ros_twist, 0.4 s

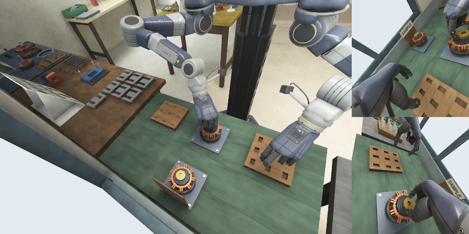R 426 1 899, 0 0 -100, 67 74 0, 14, tips 11 27 125, 18 67 125, 7 44 69, -9 41 62, -21 40 56. L 464 242 922, 0 0 -100, -91 43 0, 64, tips 15 -7 124, 23 -86 125, 6 -86 125, -10 -40 66, -21 -39 60. Base. Camera 780 165 1441, -46 -45 -77, -53 83 -17

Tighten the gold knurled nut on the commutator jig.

right_twist: {linear: {x: 0.000, y: 0.000, z: 0.000}, angular: {x: 0.00, y: 0.00, z: 0.00}}
right_gripper: {position: 0.022}
right_thumb: {thumb_x: -0.002, thumb_y: -0.039, thumb_z: 0.006}
right_index: {index_x: -0.007, index_y: 0.036, index_z: 0.005}
right_middle: {middle_x: 0.000, middle_y: 0.000, middle_z: 0.000}
right_ring: {ring_x: 0.000, ring_y: 0.000, ring_z: 0.000}
right_little: {little_x: 0.000, little_y: 0.000, little_z: 0.000}
left_twist: {linear: {x: 0.000, y: 0.000, z: 0.000}, angular: {x: 0.00, y: 0.00, z: 0.00}}
left_gripper: {position: 0.064}
left_thumb: {thumb_x: 0.000, thumb_y: 0.000, thumb_z: 0.000}
left_index: {index_x: 0.000, index_y: 0.000, index_z: 0.000}
left_middle: {middle_x: 0.000, middle_y: 0.000, middle_z: 0.000}
left_ring: {ring_x: 0.000, ring_y: 0.000, ring_z: 0.000}
left_little: {little_x: 0.000, little_y: 0.000, little_z: 0.000}
cmd_vel: {linear: {x: 0.000, y: 0.000}, angular: {z: 0.000}}
